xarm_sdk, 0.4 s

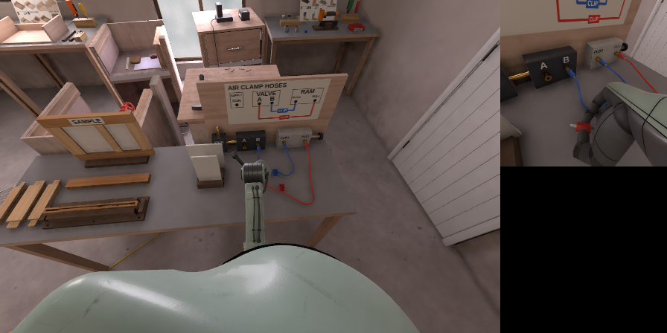R 540 281 850, -3 46 -89, 93 -32 -19, 2, tips 22 40 128, 25 68 130, 8 54 76, -13 52 67. Base. Head 28 53. Camera 95 35 1601, 53 28 -80, 47 -88 0
arm.set_servo_cartesian([539.6, 281.1, 850.1, -167.7, -24.7, 65.7])
arm.set_gripper_position(17)
arm.move_thumb(21.5, 39.6, 128.1)
arm.move_index(24.8, 68.2, 130.3)
arm.move_middle(8.2, 53.9, 75.6)
arm.move_ring(-13.4, 51.7, 67.0)
base.move(0.0, 0.0, 0.0)
head.move(28.4, 53.3)

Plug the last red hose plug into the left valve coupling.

arm.set_servo_cartesian([589.3, 314.8, 850.1, -162.2, -23.3, 38.5])
arm.set_gripper_position(0)
arm.move_thumb(25.6, 63.4, 114.8)
arm.move_index(28.8, 46.2, 115.5)
arm.move_middle(8.2, 53.5, 75.6)
arm.move_ring(-13.4, 51.8, 67.0)
